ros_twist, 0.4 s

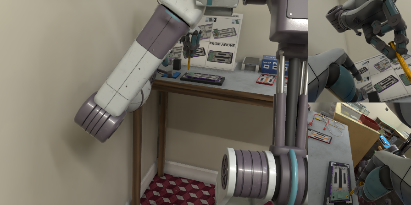R 588 262 941, 0 -3 -100, -63 -77 3, 0, tips 22 49 153, 25 67 154, 9 56 79. L 673 355 902, 88 -31 -36, -41 -10 -91, 12, tips 22 -35 154, 23 -82 155, 9 -54 92. Base. Camera -817 214 1254, 92 13 -37, 15 -99 3

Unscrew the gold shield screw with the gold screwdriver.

right_twist: {linear: {x: -0.002, y: 0.000, z: 0.000}, angular: {x: 0.01, y: -0.01, z: 0.57}}
right_gripper: {position: 0.000}
right_thumb: {thumb_x: 0.000, thumb_y: 0.000, thumb_z: 0.000}
right_index: {index_x: 0.000, index_y: 0.000, index_z: 0.000}
right_middle: {middle_x: 0.000, middle_y: 0.000, middle_z: 0.000}
left_twist: {linear: {x: 0.000, y: 0.000, z: 0.000}, angular: {x: 0.00, y: 0.00, z: 0.00}}
left_gripper: {position: 0.013}
left_thumb: {thumb_x: 0.000, thumb_y: 0.000, thumb_z: 0.000}
left_index: {index_x: 0.000, index_y: 0.000, index_z: 0.000}
left_middle: {middle_x: 0.000, middle_y: 0.000, middle_z: 0.000}
cmd_vel: {linear: {x: 0.000, y: 0.000}, angular: {z: 0.000}}
